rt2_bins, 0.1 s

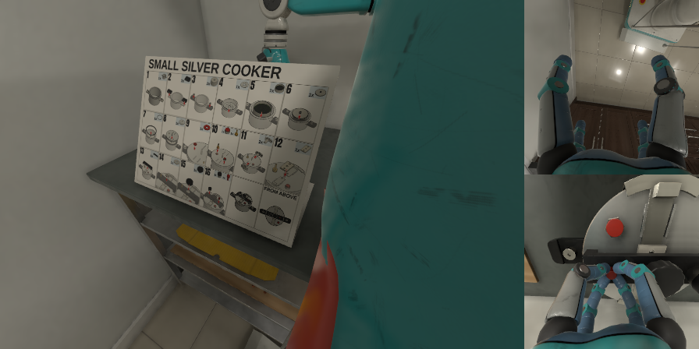R 366 -569 151, 0 0 -100, 80 -60 0, 11, tips 0 -12 123, 12 0 123, 0 12 123, -12 0 123. L 302 298 145, 0 0 -100, -50 -87 0, 126, tips 0 73 123, 73 0 123, 0 -73 123, -73 0 123. Base. Head -60 38. Camera 119 -75 297, 39 -68 -62, -87 -50 0

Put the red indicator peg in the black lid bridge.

0 128 128 128 128 128 128 228 128 127 128 129 128 128 128 129 128 127 128 128 128 128 128 128 128 128 0 128 128 128 128 128 128 128 128 128 128 128 128 128 128 128 128 128
